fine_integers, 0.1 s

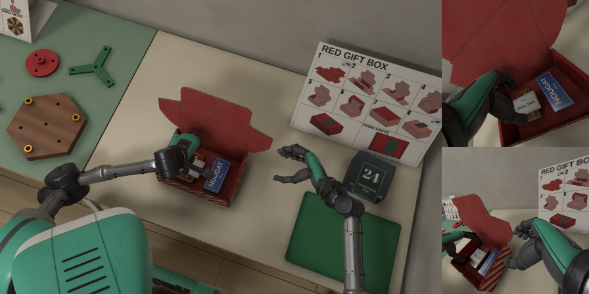R 535 -256 177, -8 82 -57, 99 12 3, 60, tips 15 9 125, 21 84 126, 4 84 125, -12 85 122, -27 87 109. L 497 -9 96, 0 0 -100, -100 0 0, 75, tips 15 -2 125, 21 -91 126, 4 -92 125, -13 -92 122, -28 -93 108. Base. Camera 91 -219 1226, 38 12 -92, 34 -94 2
53484,-25640,17705,-15122,-17430,-8265,6047,1522,869,12465,2103,8440,12568,420,8391,12528,-1235,8465,12195,-2721,8718,10933,49676,-857,9639,22208,-22207,-38,7510,1501,-165,12465,2098,-9128,12573,423,-9221,12518,-1281,-9233,12192,-2758,-9325,10775,0,0,0

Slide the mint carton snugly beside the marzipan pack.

55428,-25350,17910,-15781,-15746,-9630,6100,1528,877,12467,2098,8499,12568,423,8407,12531,-1231,8481,12196,-2790,8711,10925,49658,-784,9671,22173,-22221,19,7500,1504,-159,12465,2095,-9146,12571,427,-9159,12593,-1279,-9251,12191,-2750,-9339,10781,0,5,-2
